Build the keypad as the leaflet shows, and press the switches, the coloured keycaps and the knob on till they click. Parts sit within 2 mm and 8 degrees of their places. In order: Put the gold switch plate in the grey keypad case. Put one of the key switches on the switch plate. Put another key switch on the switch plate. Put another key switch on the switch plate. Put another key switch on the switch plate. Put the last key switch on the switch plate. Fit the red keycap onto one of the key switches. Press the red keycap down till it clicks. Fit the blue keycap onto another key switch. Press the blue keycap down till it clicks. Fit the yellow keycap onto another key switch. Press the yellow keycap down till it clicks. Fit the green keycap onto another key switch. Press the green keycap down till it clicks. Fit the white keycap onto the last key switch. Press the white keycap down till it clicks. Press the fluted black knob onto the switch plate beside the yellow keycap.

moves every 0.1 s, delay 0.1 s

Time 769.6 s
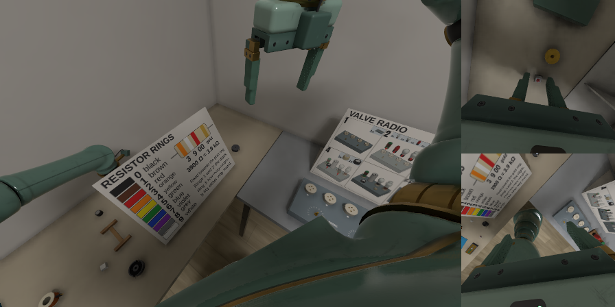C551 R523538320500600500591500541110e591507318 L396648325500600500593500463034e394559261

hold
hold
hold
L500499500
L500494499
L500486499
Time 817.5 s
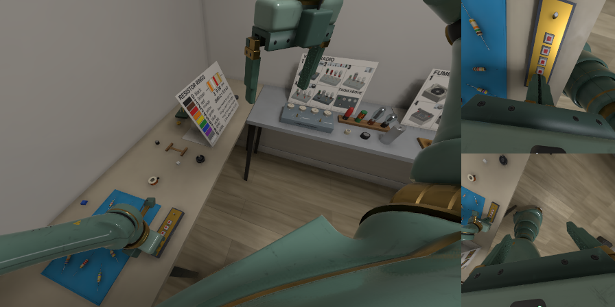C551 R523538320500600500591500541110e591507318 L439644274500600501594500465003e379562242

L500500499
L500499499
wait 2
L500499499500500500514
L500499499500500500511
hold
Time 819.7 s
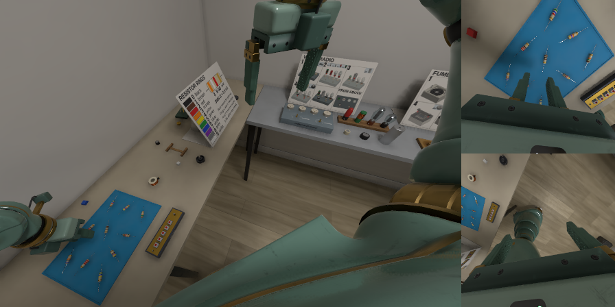C551 R523539320500600500591500541110e591508318 L383632278497599513597499524034e367547207

L438501504503480502500
L439502505502481502500
L446508505502483501500
L457516504501486501500e501506517
L471519502500491501500
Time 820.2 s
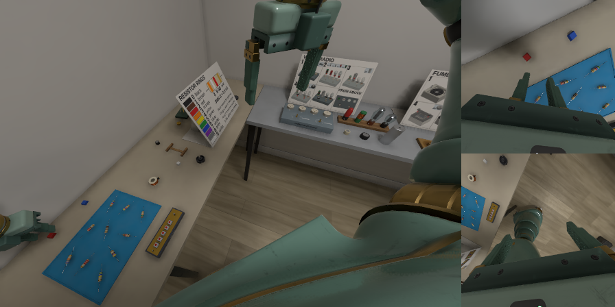C551 R523539320500600500591500541110e591508318 L350634280491598516583499556034e367548207

L485517503500496501500
L495512502500498501500
hold
hold
hold
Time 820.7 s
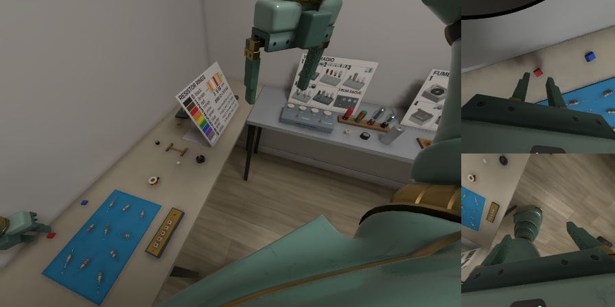C551 R523538320500600500591500541110e591507318 L341641281488598515577499564034e368551213

hold
hold
L500501500500496500500
L500502500500490500500
L499504500500482499500
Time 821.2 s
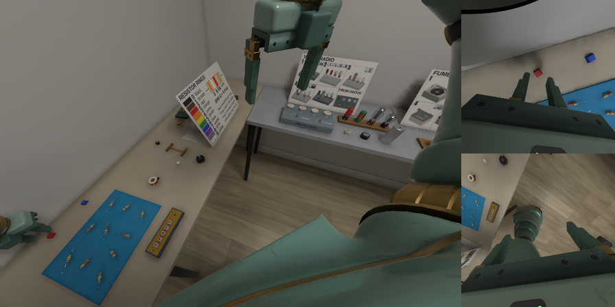C551 R523538320500600500591500541110e591507318 L341641281488598515574499567034e368551213

L498506501499474499500
L498507501499469498500
L498507501499468498500
L498507501499470498500
L499506501499473497488
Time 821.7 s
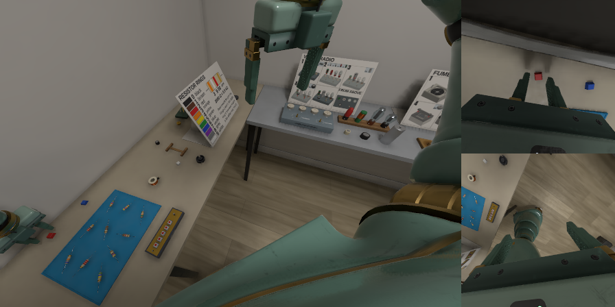C551 R523538320500600500591500541110e591507318 L340645281485599506532499595034e369553219

L499508501499480498500e504503514
L500510501500488499500
L500510501
L500509499500499499500
L500505500
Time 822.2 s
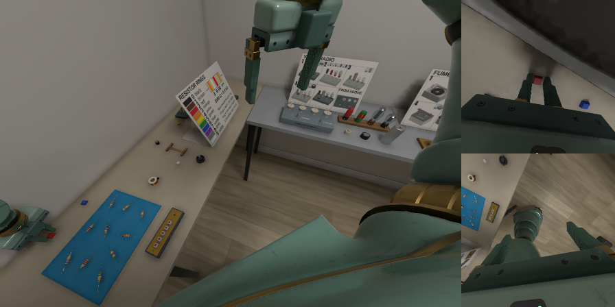C551 R523538320500600500591500541110e591507318 L340650281487599501506499600022e371556225

hold
hold
L500500499500500500492
hold
L500499499
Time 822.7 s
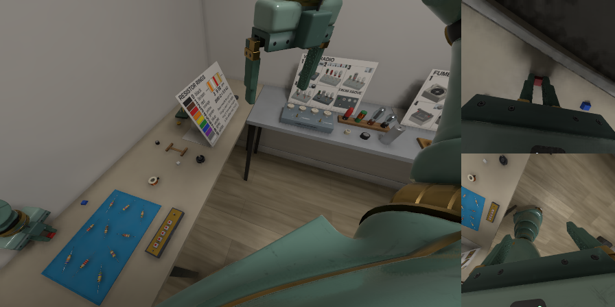C551 R523538320500600500591500541110e591507318 L340651282488599501506499600017e372557226

L500493499
L501483499500500500496
L503471497
L504462495
L504460494500500500500
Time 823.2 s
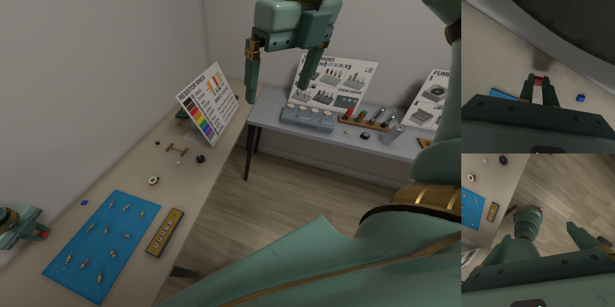C551 R523538320500600500591500541110e591507318 L340642281488599502506499600018e370552222

L504462495
L503471496
L502481497
L501491499
hold
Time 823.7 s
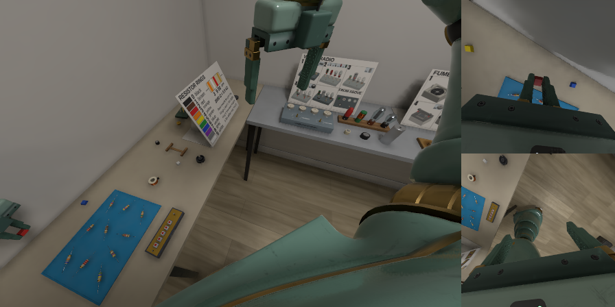C551 R523538320500600500591500541110e591507318 L342626278488599501506499600017e367544214

hold
hold
L507500500500503500500
L515500500500507500500
L527501501500514500500e499496494
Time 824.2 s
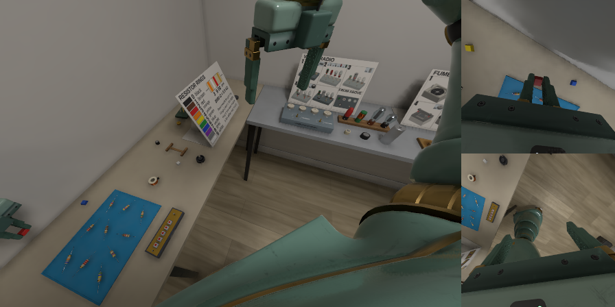C551 R523538320500600500591500541110e591507318 L344626279488599502509499600017e367544213

L539502502500521500500e499496494
L550503502500527500500
L558504502500531499500
L562504502500533499500
L562504503500534499500
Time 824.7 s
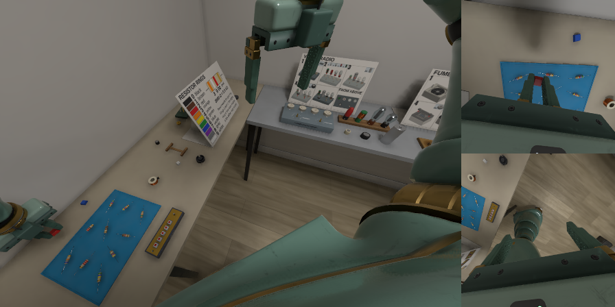C551 R523538320500600500591500541110e591507318 L369628280489599507553499585017e367543210

L562504502499534500500
L563503502499533500500
L563503502500533499500e504504523
L563503503500534499500
L563503503500534499500
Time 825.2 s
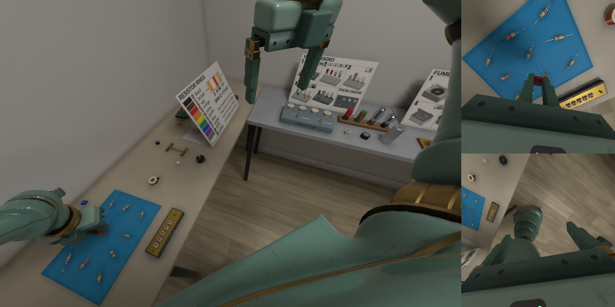C551 R523538320500600500591500541110e591507318 L402630282496599512593500537017e368547218

L562503502500533500500
L559504501500531500500
L553505501500529499500
L544508502500524499500
L534512502500518500500
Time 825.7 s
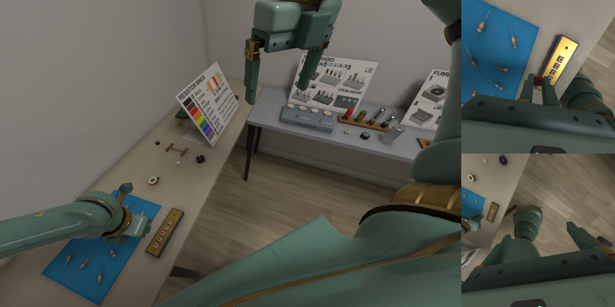C551 R523538320500600500591500541110e591507318 L434633283503599512598500480017e375552237

L522513501500511500500
L511511500500506499500
L504506500
hold
hold
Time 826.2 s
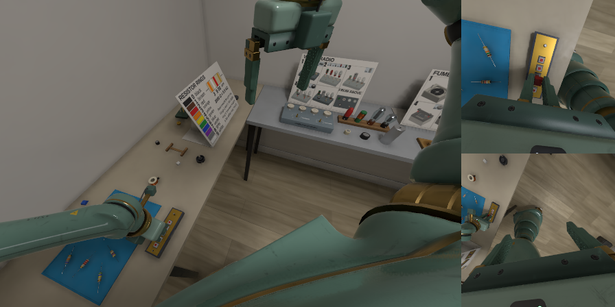C551 R523538320500600500591500541110e591507318 L442638283505599511594499465017e380558245

hold
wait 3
L500505499
L499511499500501500500
L499512499
L500510500
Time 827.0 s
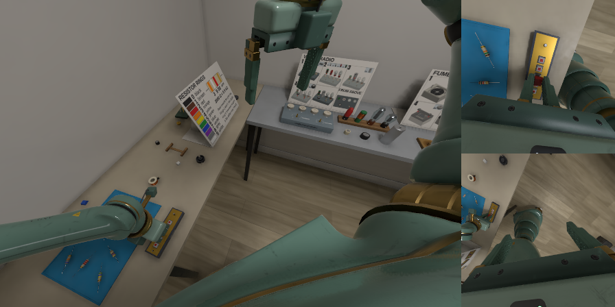C551 R523538320500600500591500541110e591507318 L442640283505599511594499465017e380559245

L501507500
L500504500
hold
L500501499
hold
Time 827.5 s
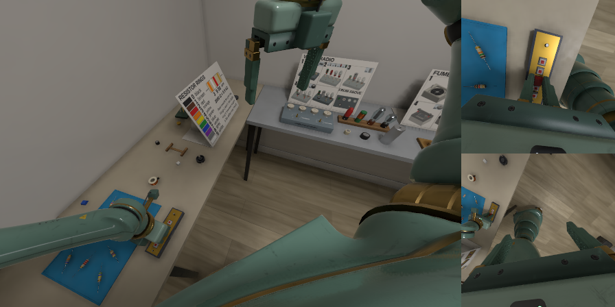C551 R523538320500600500591500541110e591507318 L442644283505599511593499464017e381561244

L500501500
L500502500
hold
L500501500
hold
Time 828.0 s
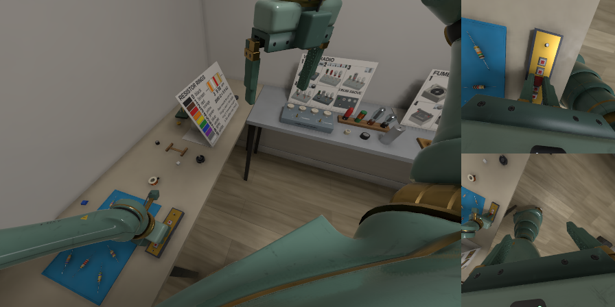C551 R523538320500600500591500541110e591507318 L442645283505599511593499464017e381562244

hold
hold
L500500500501500501514
L500500500501500501507
L500500499500500500500
hold
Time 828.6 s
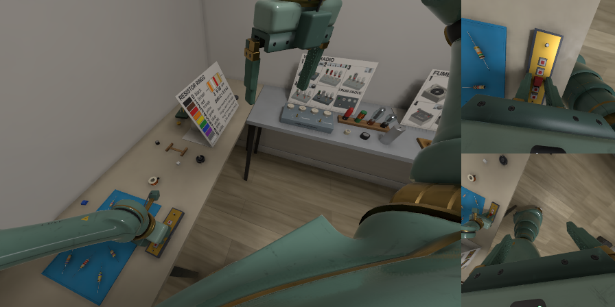C551 R523538320500600500591500541110e591507318 L442645283505599512593500464024e381562244

L500497499499500500500
L500494497498500501500
L499492497497500501500
L500492498495500502500
L500494500494500502500
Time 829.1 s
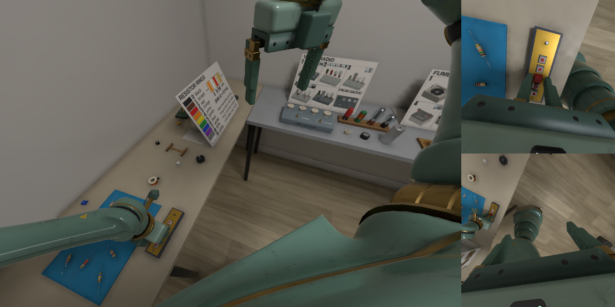C551 R523538320500600500591500541110e591507318 L442643282504600509593499464024e381560245

L500497500494500502500
L500500500496500502483
L500503500498500501500
L500505500
L500506500
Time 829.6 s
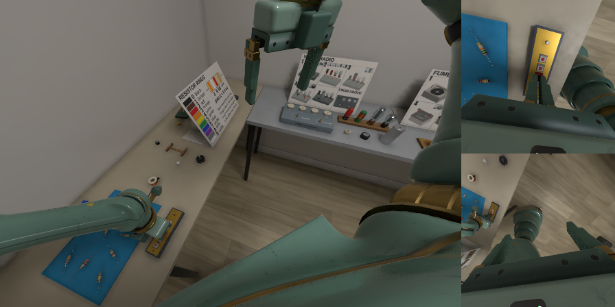C551 R523538320500600500591500541110e591507318 L442642282501600501593499465005e383559249

L500505500
hold
hold
hold
L500497499e500494502
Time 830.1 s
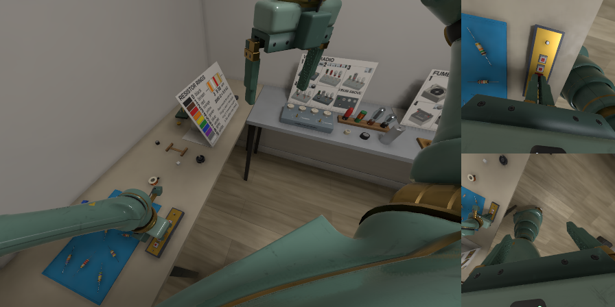C551 R523538320500600500591500541110e591507318 L442643282501600500593499464005e384559250

L500486499e498488503
L500471500
L500462500500500500530
L500467500
L501478500
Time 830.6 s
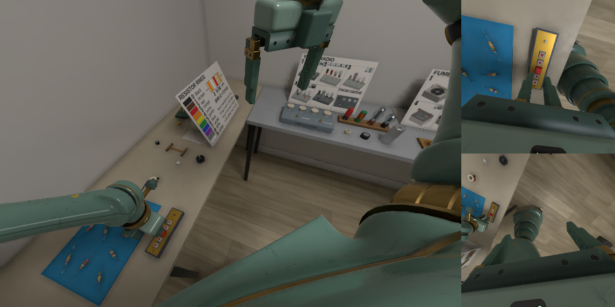C551 R523538320500600500591500541110e591507318 L442630282501600501593500464034e382551250

L501490500
L500497500
hold
hold
B502498500
B507493499
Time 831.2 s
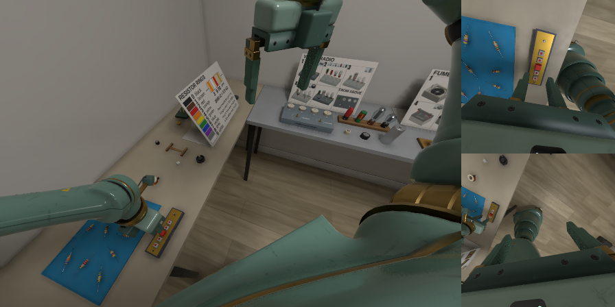C551 R523538320500600500591500541110e591507318 L442626282501600500593500464035e381547250

B512487499
B514485499
B511487499
hold
hold
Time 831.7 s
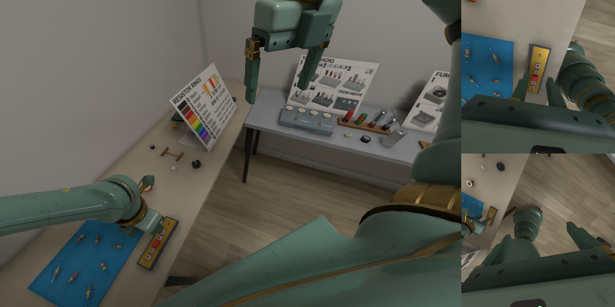C551 R523538320500600499591500541110e590507316 L442626282501600500593499464035e381547249

hold
hold
hold
hold
hold
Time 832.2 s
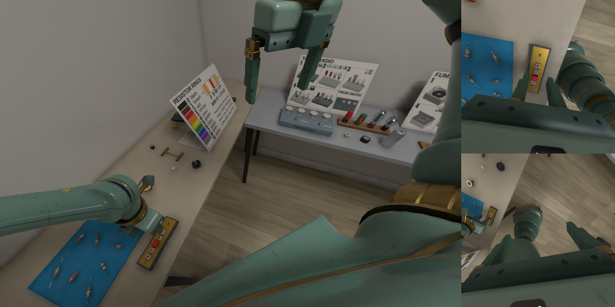C551 R523538320500600499591500541110e591507317 L442626282501600500593500464035e381547250

hold
hold
hold
L495500501500497500500
L487501502501493500500
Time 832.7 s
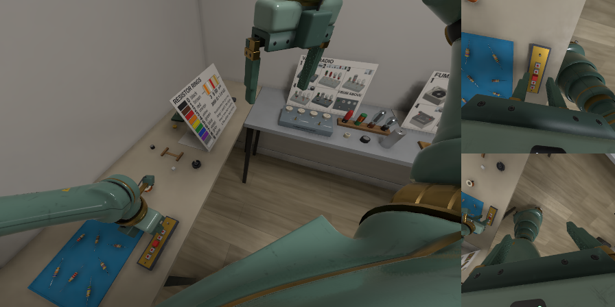C551 R523538320500600500591500541110e591507318 L442626282501600500594500465035e381547250

L475502505501486500500
L464503508501479499500
L454503511502473499500
L447503512503468500500
L443503513503466501500
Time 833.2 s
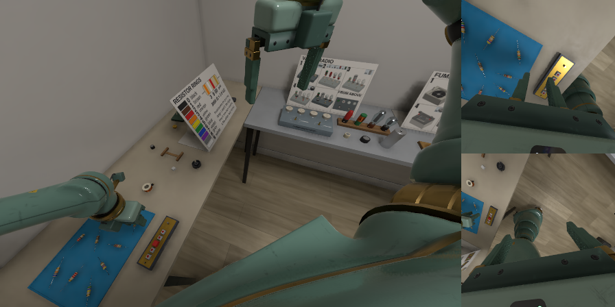C551 R523538320500600500591500541110e591507318 L423628287501600503600499501035e375546240

L441504513503466501500
L441504513503466501500
L442504513503466502500
L443503512502467502500
L443502512502466502500
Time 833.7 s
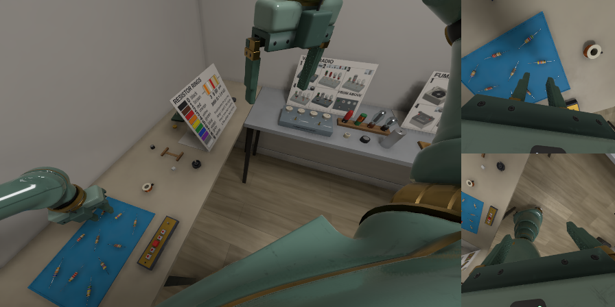C551 R523538320500600500591500541110e591507318 L392630294496600507579499561035e370546229

L442502513502466503500
L442503514502467503500
L445506513501468502500
L450509512501471501500
L460514510500477501500
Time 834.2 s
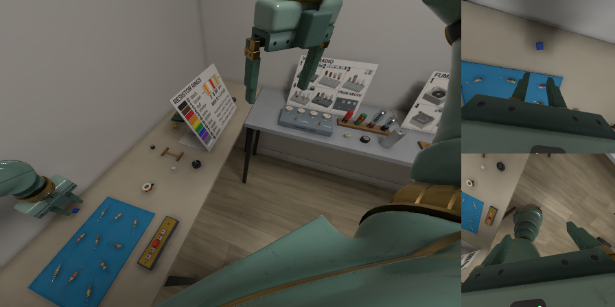C551 R523538320500600500591500541110e591507318 L361633300489599504529499596035e372548232

L471518507500483501500
L484517505500490501500
L494513503501496501500
L499508501
hold
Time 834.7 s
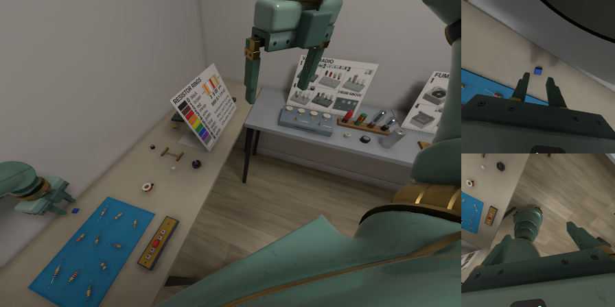C551 R523538320500600500591500541110e591507318 L349641303488599502507499600035e377555240

hold
hold
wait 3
L501499501
hold
hold
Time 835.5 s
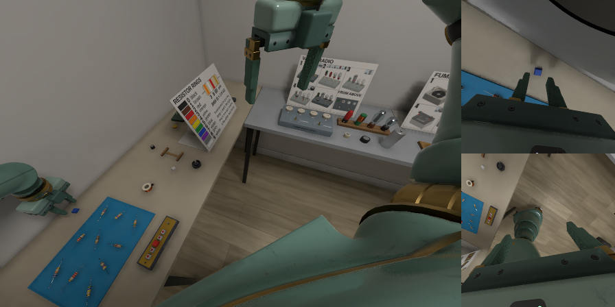C551 R523538320500600500591500541110e591507318 L349641303488599502507499600035e377555240

hold
L497506500500499500500
L495513500499498500488
L495517500
L496516500500499501500
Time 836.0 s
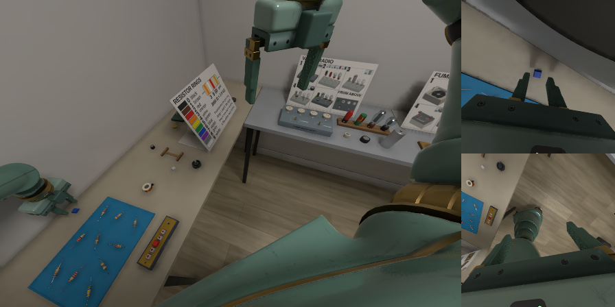C551 R523538320500600500591500541110e591507318 L348644303488599501506500600026e379557243

L498514500
L499511500
L500506500
hold
hold
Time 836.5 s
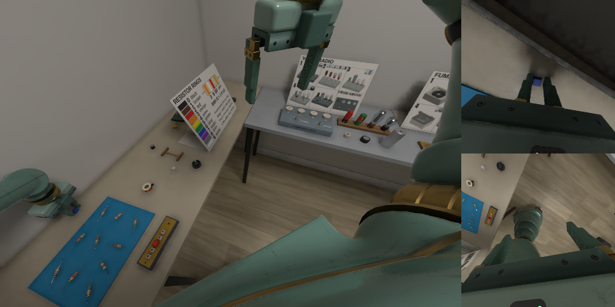C551 R523538320500600500591500541110e591507318 L347650304488599501505500600022e382562246

hold
L500500500500500500492
hold
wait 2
L501499499500500500496
L501493499e495491497
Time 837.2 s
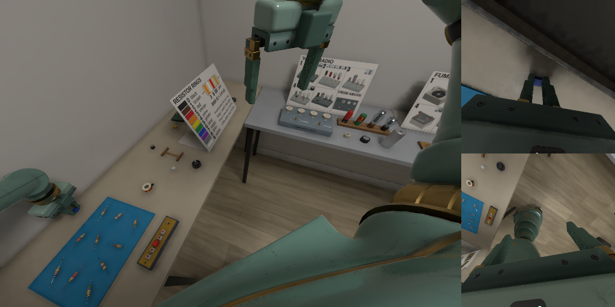C551 R523538320500600500591500541110e591507318 L347650304487599501505500600017e382562246

L501483498
L502470496
L504461495
L505458494
L505461494
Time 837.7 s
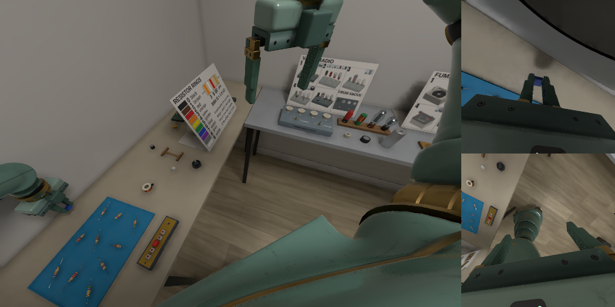C551 R523538320500600500591500541110e591507318 L348639302487599501505499600017e376553240

L504471496
L503482498
L501491499
hold
hold
